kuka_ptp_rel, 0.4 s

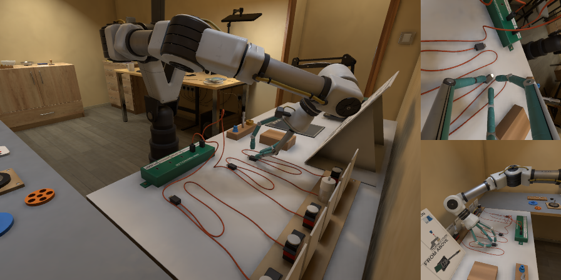R joints 100 13 -116 54 -53 104 91, 526 -41 34, -60 -6 -80, -48 82 30, 27, tips 0 -19 199, 17 10 199, -17 10 199. Torso joints 256. Camera 822 -641 358, -58 71 -40, 77 64 1

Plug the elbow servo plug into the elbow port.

PTP_REL {A1 -0.56, A2 0.42, A3 -0.93, A4 1.02, A5 -0.17, A6 -1.99, A7 0.61}
